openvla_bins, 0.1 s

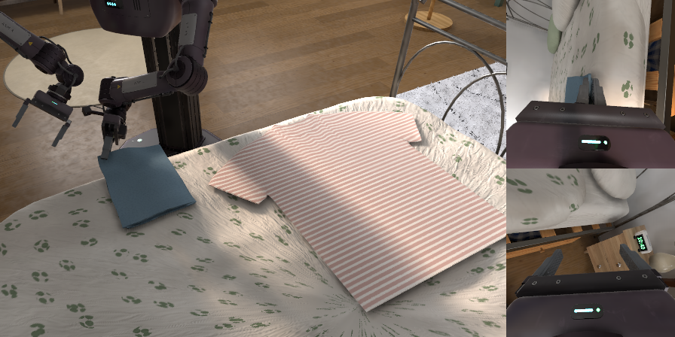R -658 -106 1338, -43 89 -17, -74 -45 -51, 110. L -452 -36 1347, -7 89 -44, -23 42 88, 6. Camera 1451, 0 -76 -65

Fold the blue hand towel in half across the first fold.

128 128 128 128 128 128 255 129 122 120 139 124 133 16
